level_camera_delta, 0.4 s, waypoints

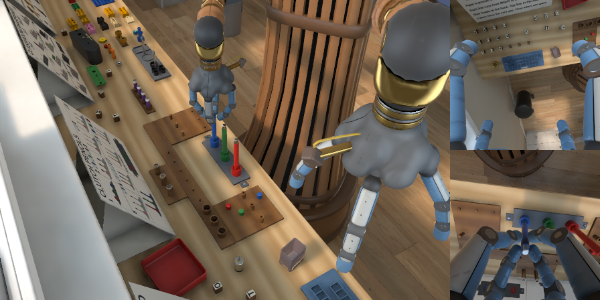R -53 881 1005, 0 100 0, -15 0 -99, 19, tips 0 -20 179, 19 0 179, 0 19 179, -20 0 179. L 203 540 405, 0 100 0, -89 0 45, 195, tips 0 110 179, 110 0 179, 0 -110 179, -110 0 179. Camera 1020, -1 72 70, 100 2 0

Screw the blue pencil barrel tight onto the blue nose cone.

R500500499500407500501t500500500i500500500m500500500r500500500 L500500500500500500500
